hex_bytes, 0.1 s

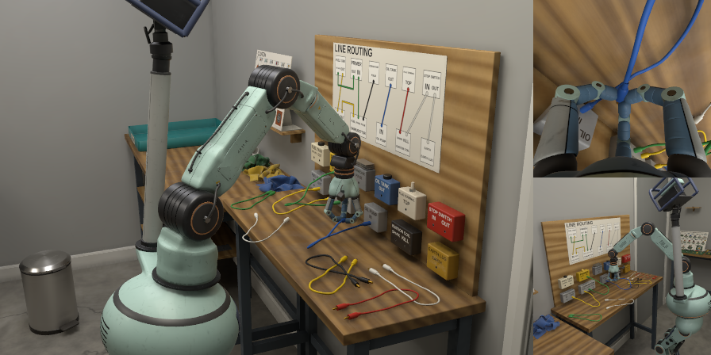R 222 652 1626, 1 100 0, -73 0 69, 8, tips 0 -15 132, 8 7 130, -7 8 130. Base. Camera 714, -1 29 96, 100 2 0

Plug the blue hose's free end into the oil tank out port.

81E77782080580D935FFF800800800800800800800800800800800800
